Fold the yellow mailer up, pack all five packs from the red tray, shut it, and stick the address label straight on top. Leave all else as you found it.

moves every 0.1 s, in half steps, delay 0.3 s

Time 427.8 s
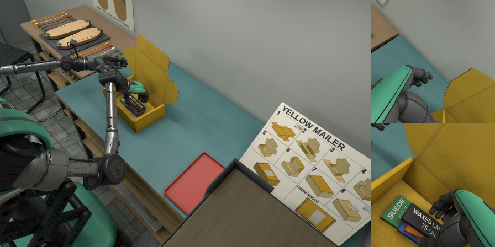C550 R463692442502600498567500574043t514517625i521575626m504575625r488574621l472575610e455673345 L439677482594510466468485407096t515512623i521394624m504394626r487394621l472395602e310667440

R513422458509506504500
R529444432519512508500
R540462416525516510500
R545470412528518512500
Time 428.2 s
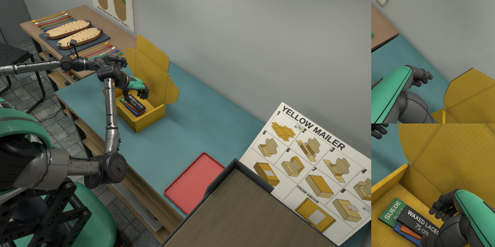C550 R463683441502600499567500574042t515518625i521575626m504575625r488576621l472578609e456671346 L439677482594510466468485407096t515512623i521394624m504394626r487394621l472395602e310667440

R547478413527518514500 L501498498
R548482419527518514500e491514398 L503500495
R555484436528520513500e488510413 L512504486
R561486455526520511500 L522506479
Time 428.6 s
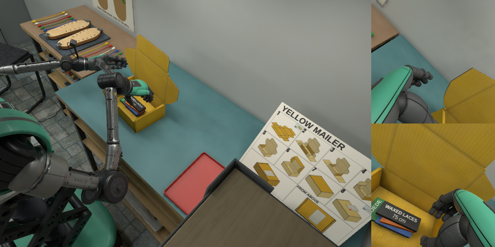C550 R470673425495598517575492566042t515518625i521575626m504575625r488576621l472578609e458675330 L439677482594510466468485407096t515512623i521394624m504394626r487394621l472395602e310667441

R566490466526518511500 L526510474
R566490469528518513500 L526510474
R563490466528518513500 L524512473
R559490468528520512500 L523510475
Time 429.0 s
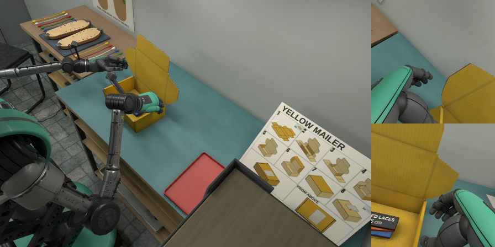C550 R481669412490592538584487552042t515518625i521575626m504575625r488576621l472578609e455678312 L442678479594510466468485407096t515512623i521394624m504394626r487394621l472395602e312671438

R556492476528520512500 L522510476
R555494488528518512500 L518508481
R554496507529518511500 L511508491
R554500524529520511500 L504508498
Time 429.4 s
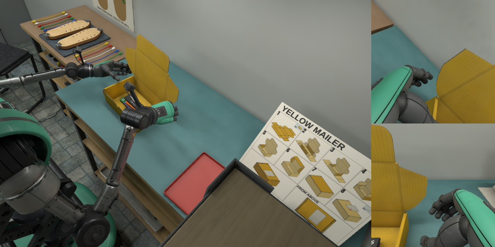C550 R495666405489581558592486537042t515518625i521575626m504575625r488576621l472578609e449680304 L447680474594510466468485407096t515512623i521394624m504394626r487394621l472395602e318677432

R551500536528520512500 L500506500
R550498540526520511500 L499506502
R549498538526520511500 L499508502
R549500538528518512500 L502508501
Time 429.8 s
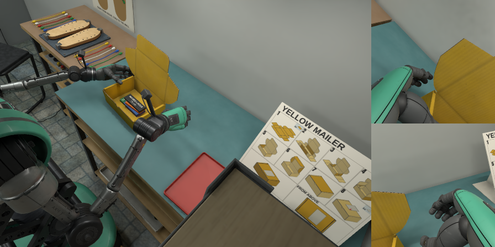C550 R507665407491565575597489522042t515518625i521575626m504575625r488576621l472578609e444683308 L450682471594510466468485407096t515512623i521394624m504394626r487394621l472395602e320679429

R551500536529518511500e495500545 L502508501
R548500536527518510500e504496532 L502508501
R521498547517514507500e509494529 L500516500
R493498554e513494524 L498526499
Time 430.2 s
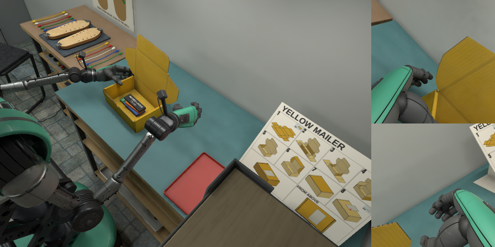C550 R518664415497548588600495507042t515518625i521575626m504575625r488576621l472578609e442685319 L450684471594510466468485407096t515512623i521394624m504394626r487394621l472395602e320679430

R487496540e510496514 L497522500t498500500
R494498515500500500500 Lt493500500
R500500503 Lt490499500
Lt488499500
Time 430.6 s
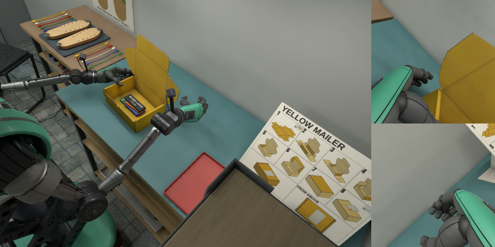C550 R523664425503536593600500497042t515518625i521575626m504575625r488576621l472578609e444684325 L450686472594509466468485407096t521513623i521394624m504394626r487394621l472395602e320678430

R497500498t500498500i500502500m500502500r500502500l500502500 Lt487498500
R475498490500502500500t500493500i500507500m500508500r500507500l500507500e486506482 L498514496t485498500
R452498481t500487500i500513500m500513500r500513500l500512499e479510463 L497518493t484497500
R441498480t500487500i500513500m500513500r500513500l500512498e472512460 L496520492t483497499
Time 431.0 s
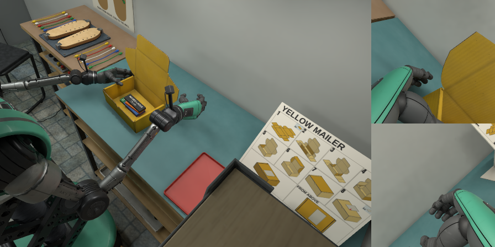C550 R523664427503536593600500497042t515518625i521575626m504575625r488576621l472578609e445684326 L450687472594510466468484407096t524514623i521394624m504394626r487394621l472395602e320678431

R439502486500498500500t500487499e466514468 Lt480497499
R443504497504490501500t500488499e473510473
R448504507509480501500t500490499l500501500e483506473 Lt477500497
R461502514509472501500t500492499 Lt476499497
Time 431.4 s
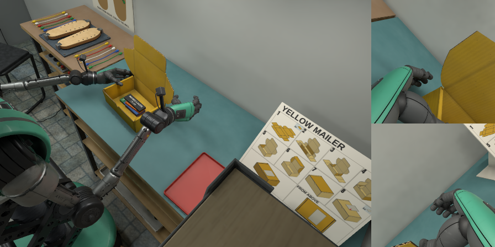C550 R515663423504536593600500496061t515511625i521587626m504587626r488588621l472589609e441685320 L450687471594509466468484407096t524512623i521394624m504394626r487394621l472395602e320678430

R471500516506466502500 Lt475499497
R481500520505464503500 Lt478498497
R487498522502462504500t501495499
R493498524499462504500 Lt483498498
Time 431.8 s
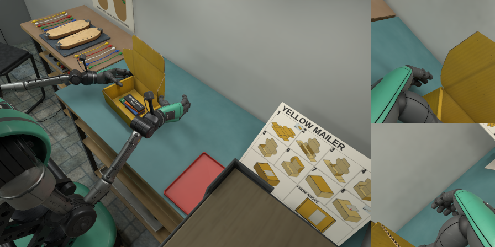C550 R503664423492531595600500509073t515503625i521591626m504591626r488591621l472593608e438686313 L450687471594509466468483407096t520512623i521394624m504394626r487394621l472395602e320678430

R494498525498462503500 Lt484498499
R493498527498462503500t501498500 Lt485498499
R493496527499464504500 Lt484497499
R490494527498464506500t502500500 Lt485497499
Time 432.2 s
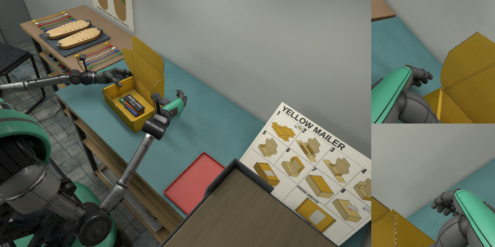C550 R499663427465529589593502536075t514500624i521591626m504591626r488591621l472592608e453679307 L450687471594510466468483407096t518514622i521394624m504394626r487394621l472395602e320678430

R489494529497464505500t502501500 Lt486497499
R489494529497464505500 Lt487498499
R488492531497464505500t502502501 Lt488499499
R486490534494464505500t502502501 Lt486499499
